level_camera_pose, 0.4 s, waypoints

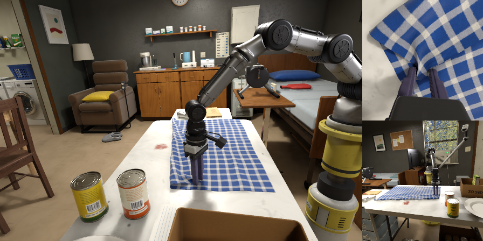R 31 404 537, 0 100 0, 59 0 81, 21. Camera 419, -2 34 94, 100 6 0
R508601384500600500559500581021

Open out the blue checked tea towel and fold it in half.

R508600384500600500559500581008
